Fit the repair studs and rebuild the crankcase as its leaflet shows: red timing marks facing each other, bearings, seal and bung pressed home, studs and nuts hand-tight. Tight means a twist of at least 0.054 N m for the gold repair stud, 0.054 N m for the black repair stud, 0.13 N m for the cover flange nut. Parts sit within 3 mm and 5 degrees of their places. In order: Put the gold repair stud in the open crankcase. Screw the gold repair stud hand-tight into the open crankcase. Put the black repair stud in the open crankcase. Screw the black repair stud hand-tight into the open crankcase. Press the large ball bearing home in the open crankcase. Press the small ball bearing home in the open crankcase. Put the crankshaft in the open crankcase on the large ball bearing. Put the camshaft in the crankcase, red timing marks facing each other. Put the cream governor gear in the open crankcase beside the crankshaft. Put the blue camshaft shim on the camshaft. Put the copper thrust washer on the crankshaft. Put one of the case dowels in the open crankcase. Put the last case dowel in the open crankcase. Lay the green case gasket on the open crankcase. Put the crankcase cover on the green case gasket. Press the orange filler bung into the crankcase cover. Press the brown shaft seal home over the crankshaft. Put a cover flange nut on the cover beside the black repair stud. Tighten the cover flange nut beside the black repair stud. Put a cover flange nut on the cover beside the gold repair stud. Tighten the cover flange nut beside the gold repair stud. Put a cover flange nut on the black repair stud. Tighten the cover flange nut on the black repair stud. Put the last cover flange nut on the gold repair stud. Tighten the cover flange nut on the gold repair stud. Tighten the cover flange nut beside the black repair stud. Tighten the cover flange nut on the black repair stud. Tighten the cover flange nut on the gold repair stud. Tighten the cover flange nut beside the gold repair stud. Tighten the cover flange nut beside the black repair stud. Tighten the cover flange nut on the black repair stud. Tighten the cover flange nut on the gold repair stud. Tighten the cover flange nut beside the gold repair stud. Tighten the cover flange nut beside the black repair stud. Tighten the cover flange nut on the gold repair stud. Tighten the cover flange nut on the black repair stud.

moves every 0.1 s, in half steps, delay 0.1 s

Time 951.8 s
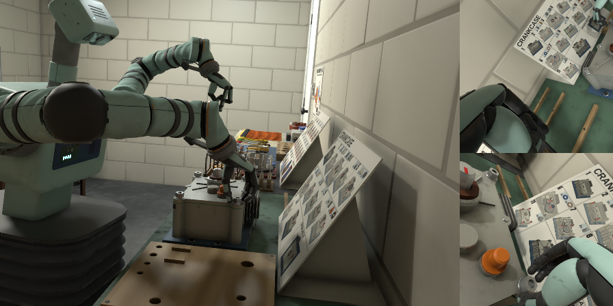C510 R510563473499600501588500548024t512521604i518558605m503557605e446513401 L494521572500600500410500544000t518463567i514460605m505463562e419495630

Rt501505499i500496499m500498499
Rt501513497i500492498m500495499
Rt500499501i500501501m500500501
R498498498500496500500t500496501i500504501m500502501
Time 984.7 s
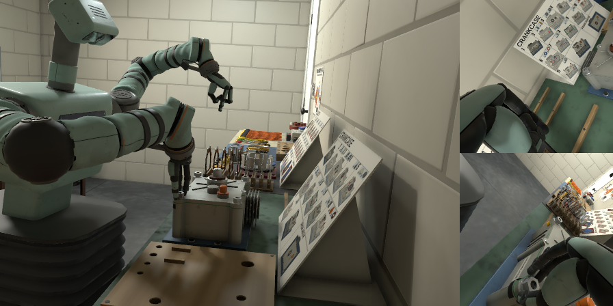C510 R476563476499600500520501598022t513522605i518557605m503557605e437525390 L494521572500600500410500544000t518463567i514460605m505463562e419495630

R498494500502562498500
R498496500502538498500
R498498500500514500500
hold
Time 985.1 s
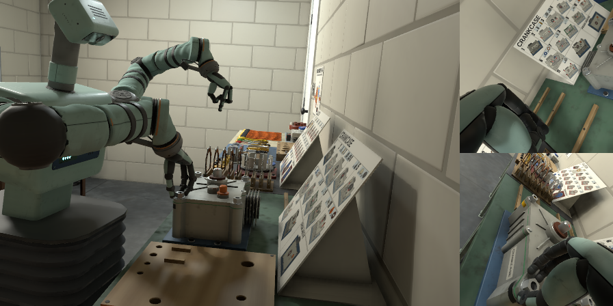C510 R476563477500600500557500582022t513522605i518557605m503557605e436520389 L494521572500600500410500544000t518463567i514460605m505463562e419495630

hold
hold
R500498498
hold
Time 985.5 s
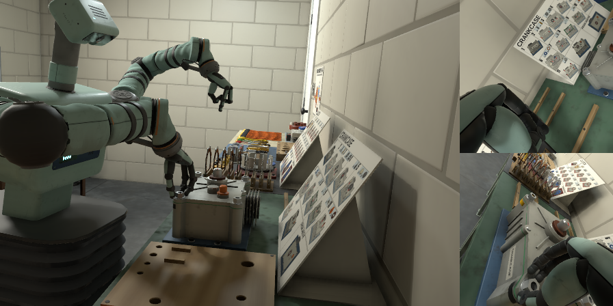C510 R476563477499600500558500581022t513522605i518557605m503557605e436520389 L494521572500600500410500544000t518463567i514460605m505463562e419495630

R498498498
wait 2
Rt501507500m500493500
Rt501513499m501487499
hold
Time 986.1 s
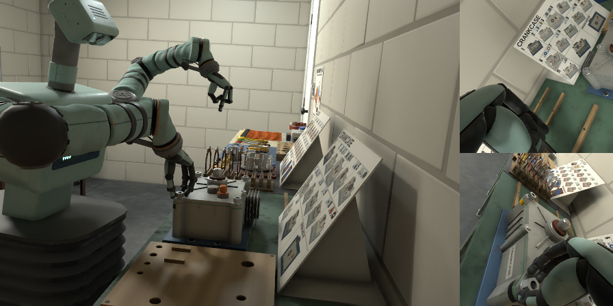C510 R476563477499600500558500581015t513527605i518557605m503552605e436520389 L494521572500600500410500544000t518463567i514460605m505463562e419495630

Rt501511499m501489498
Rt501516496m501484494
Rt501523494
Rt501528489
Rt500531487
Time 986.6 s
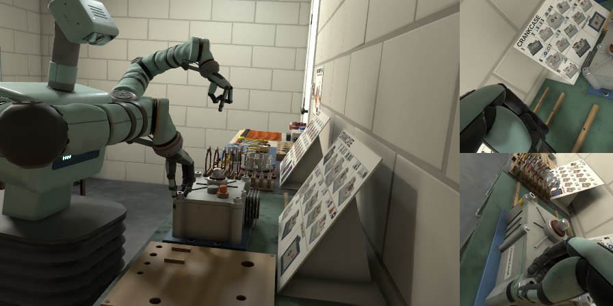C510 R476563477500600500558500581014t515528606i518557605m505551607e436520389 L494521572500600500410500544000t518463567i514460605m505463562e419495630

Rt498529488m499484493
hold
hold
hold
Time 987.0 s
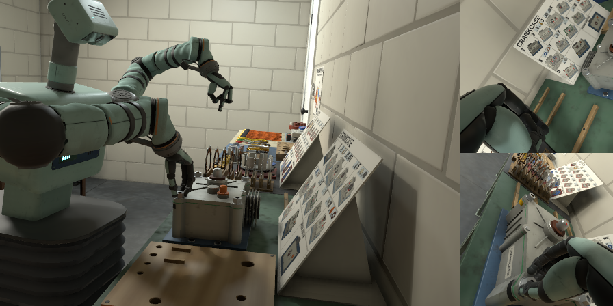C510 R476562476500600500558500581012t514530606i518557605m504553608e435520389 L494521572500600500410500544000t518463567i514460605m505463562e419495630

R500502502500510502500
R500502502500520502500
R500502502500522502500
R500502502498522500500
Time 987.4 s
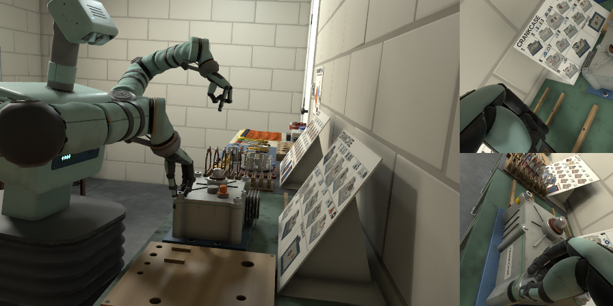C510 R476562476500600501564499577013t513530606i518557605m504553608e436519389 L494521572500600500410500544000t518463567i514460605m505463562e419495630

R500502502498514500500
hold
R502502500
hold
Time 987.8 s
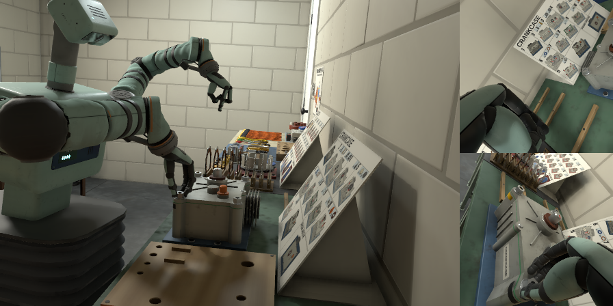C510 R476562477500600501571499571013t511529606i518557605m504553608e436518390 L494521572500600500410500544000t518463567i514460605m505463562e419495630

R502502500500502502500
R502502500500510502500
R502502500498520500500
R502502500498524500500
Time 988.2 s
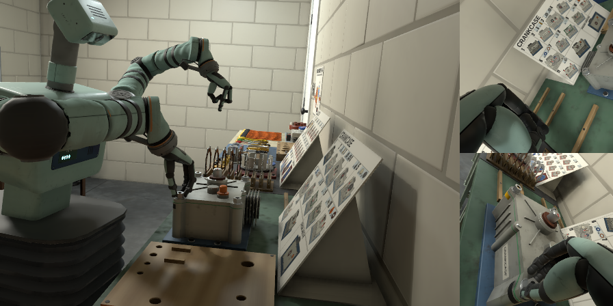C510 R476562477500600501574499567013t510529606i518557605m504553608e436518390 L494521572500600500410500544000t518463567i514460605m505463562e419495630

R502502500500522502500
R502502500500514502500
hold
hold
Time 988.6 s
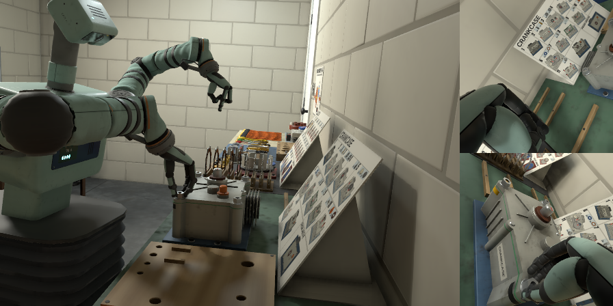C510 R476562477500600501582500557014t509529606i518557605m504553608e438516391 L494521572500600500410500544000t518463567i514460605m505463562e419495630

R502502500498510500500
R502502500498520500500
R504500500500524500500
R504500498500522500500
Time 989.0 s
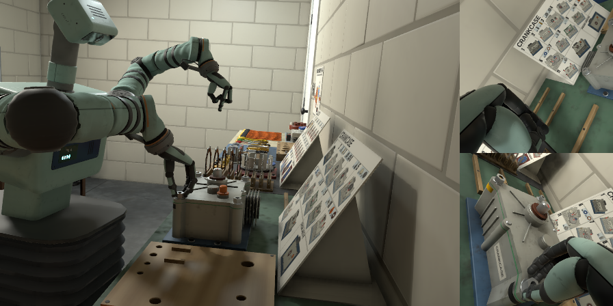C510 R476562477500600501587500549014t507529606i518557605m504553608e439515392 L494521572500600500410500544000t518463567i514460605m505463562e419495630

R502500498498514502500
Rt503507496
R500500502500502500500t503506496
Rt504505496
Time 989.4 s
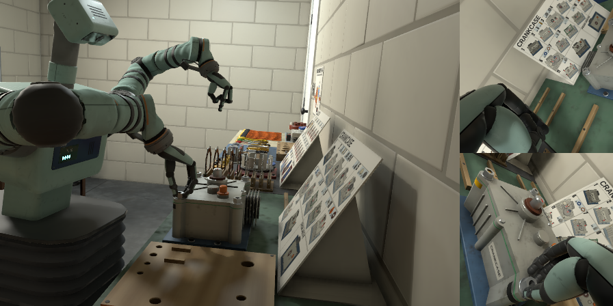C510 R477563477500600500591500542012t508530605i518557605m504551608e440513394 L494521572500600500410500544000t518463567i514460605m505463562e419495630

Rt505512494
Rt508520491
R494498500500510500500t509525491
R494498500500518502500
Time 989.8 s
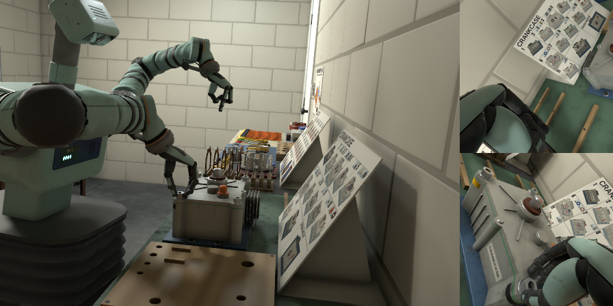C510 R477563477500600501591500541014t509527604i518557605m504550607e440513394 L495521572500600500410500544000t518463567i514460605m505463562e419495630

R496498502500522502500
R498500504500522500500
R498500504500514500500
hold
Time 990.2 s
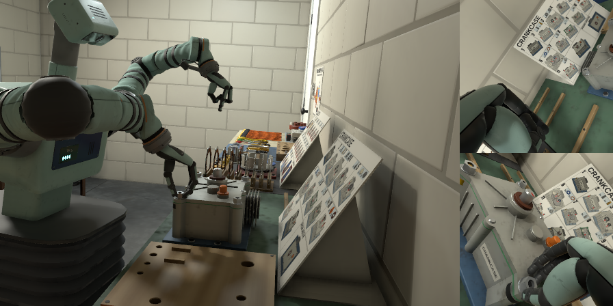C510 R477563477501600501596499527014t508528604i518557605m504551608e442511396 L494521572500600500410500544000t518463567i514460605m505463562e419495630

hold
Rt507517494m500488495
Rt503506499m500496499
R498498504t500499500m500501500
Rt500499500i500502500m500502500
Rt501499500i500503500m500503500
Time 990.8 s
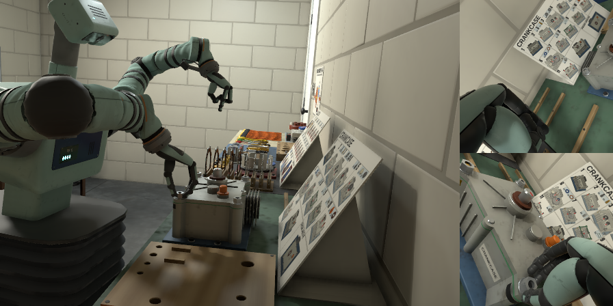C510 R477563477500600501597499526016t507526605i518557605m504551608e442511397 L494521572500600500410500544000t518463567i514460605m505463562e419495630

Rt501498500i500504500m500503500
Rt502495500i500506500m500507499
Rt503495500i500504500m500507498
Rt504496500i500501500m500504498
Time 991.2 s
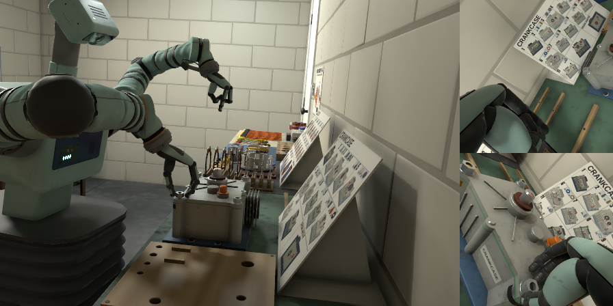C510 R477563477500600501597500526024t508523605i518562605m504557607e443510397 L494521573500600500410500544000t518463567i514460605m505463562e419495630

Rt504499500i500498500
R498498498i500497500m500499499
Ri500496501
hold
Ri500497500
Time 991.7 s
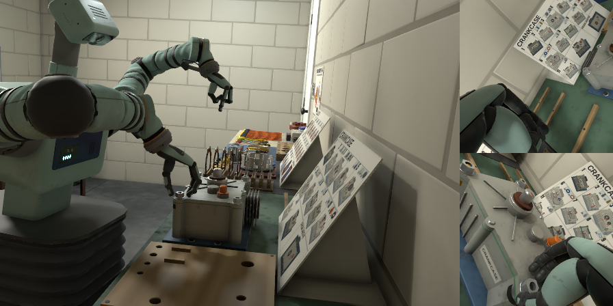C510 R477563477500600501597500526027t512520605i518561605m504559605e443511397 L494521572500600500410500544000t518463567i514460605m505463562e419495630

hold
Ri500500499
R498492498i500501500
R496486498
R496482500
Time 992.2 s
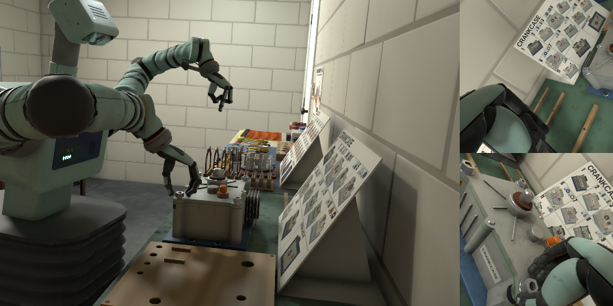C510 R477562477500600501597500526025t512521605i518558605m504559605e442510397 L494521572500600500410500544000t518463567i514460605m505463562e419495630

R496480500
R498486500
hold
hold
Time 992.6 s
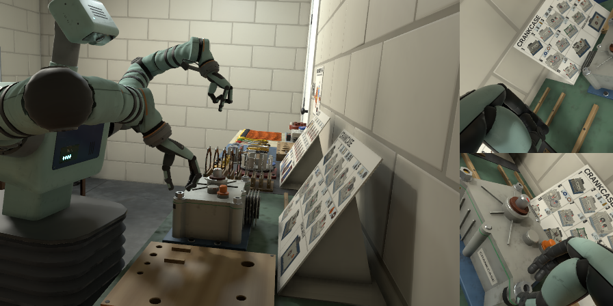C510 R477559477500600501597500526026t512521605i518559605m504559605e442508397 L494521572500600500410500544000t518463567i514460605m505463562e419495630

hold
R496488506500494500500i500499500
R497480518500484500500
R500486536500468500500
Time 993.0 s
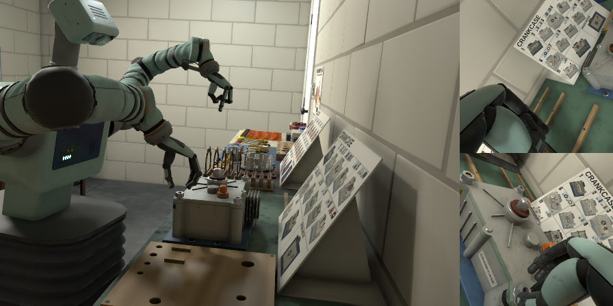C510 R477558479500600501596500529025t512521605i518559605m504559605e442508397 L494521572500600500410500544000t518463567i514460605m505463562e419495630

R502496552500452500500
R502498560500446500500
R504498562500444500500
R502498562502444500500
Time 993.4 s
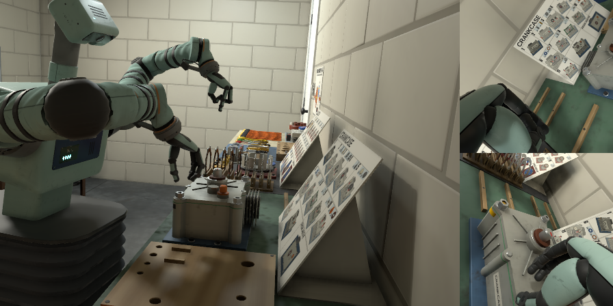C510 R478557490499600500579501561025t513521605i518558605m504559605e447511402 L494521572500600500410500544000t518463567i514460605m505463562e419495630

R502498562502444500500
R502498562502446500500
R504498560502446500500
R504498560502444500500
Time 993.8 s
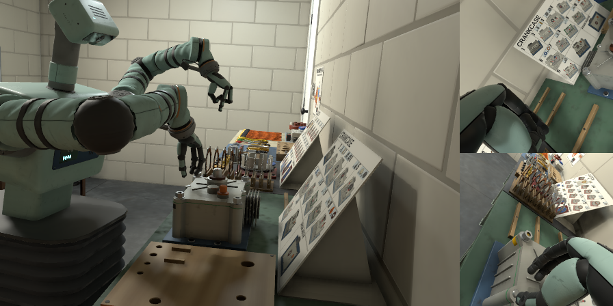C510 R479557504499600499547501588025t513521605i518558605m504559605e454518411 L494521572500600500410500544000t518463567i514460605m505463562e419495630

R502496560502446498500
R502498558502446498500
R502500558502446500500
R502502554502448500500
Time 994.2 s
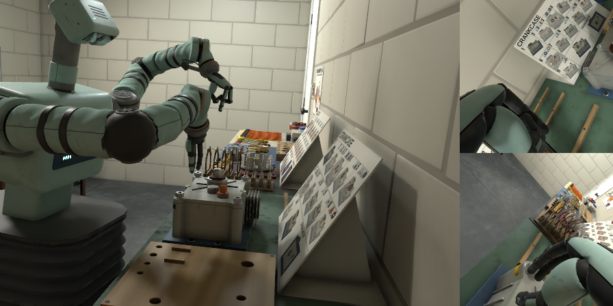C510 R481557518499600500506501600025t513521605i518558605m504559605e460524424 L494521572500600500410500544000t518463567i514460605m505463562e419495630

R501506548500454498500
R500510528500474498500
R499514508502492498500
hold
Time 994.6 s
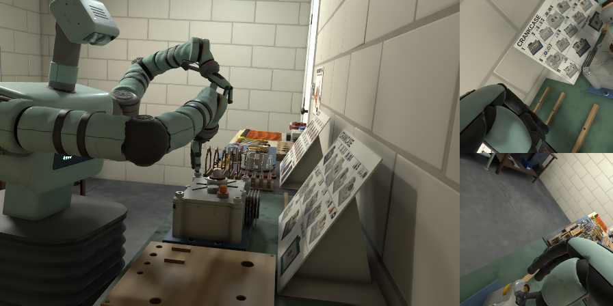C510 R481560527499600499479500598025t513521605i518558605m504559605e463528438 L494521573500600500410500544000t518463567i514460605m505463562e419495630

hold
hold
hold
R498502500t500501500
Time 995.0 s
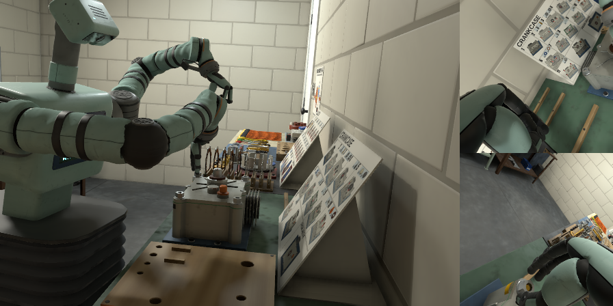C510 R481560527499600500479500598025t513521605i518558605m504559605e463529437 L494521572500600500410500544000t518463567i514460605m505463562e419495630

R498508502500502500500i500499500m500499500
R500510500
R500510498500502500500
R498504498500502500500
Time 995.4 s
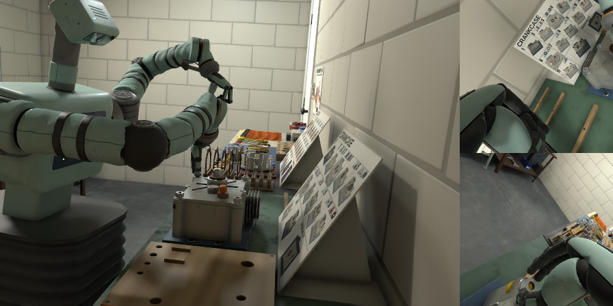C510 R482563527499600500480500598024t513521605i518557605m504558605e463530438 L494521572500600500410500544000t518463567i514460605m505463562e419495630

hold
R496498500
hold
hold
R498498498
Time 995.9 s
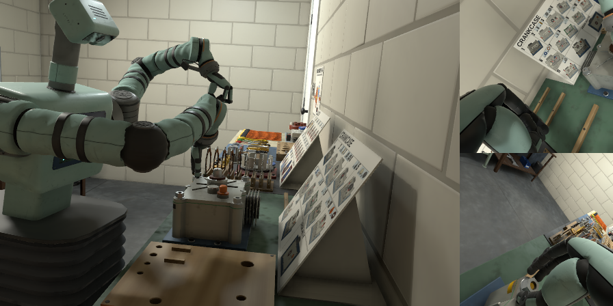C510 R482563527499600500481500598023t513521605i518557605m504558605e463531438 L494521572500600500410500544000t518463567i514460605m505463562e419495630

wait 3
R496496498
hold
hold
Rt501506500m500494500
Rt501513499m500487499
Rm500487499
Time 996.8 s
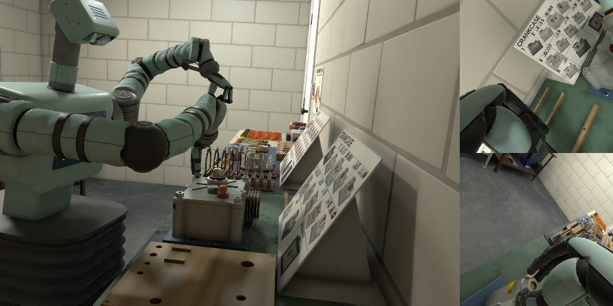C510 R482563527499600500481500598020t513524605i518557605m504555605e463531438 L494521572500600500410500544000t518463567i514460605m505463562e419495630

Rt501511499m500490498
Rt501517497m500485495
Rt502524494m500484494
Rt502528491
